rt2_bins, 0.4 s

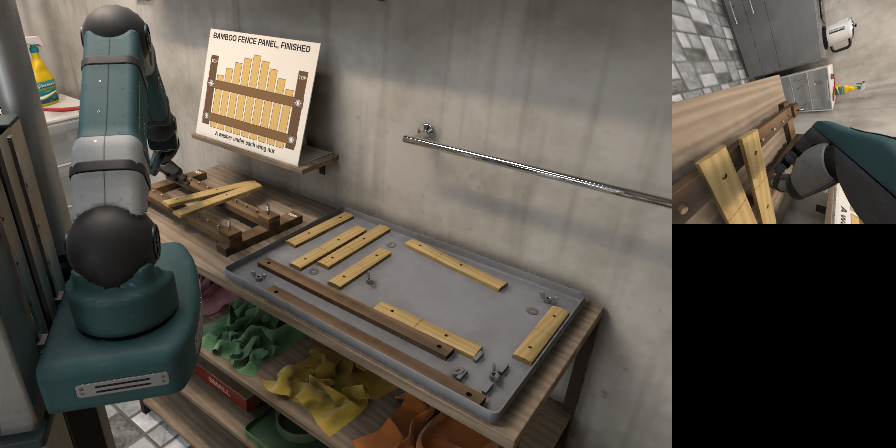R 114 671 116, 50 27 -82, -61 78 -12, 0, tips 15 38 124, 16 56 125, 6 44 74. Base. Camera 202 -667 650, 21 86 -46, 97 -23 0

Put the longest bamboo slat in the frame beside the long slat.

0 128 130 116 129 128 128 254 128 128 128 128 128 128 128 128 128 128 128 128
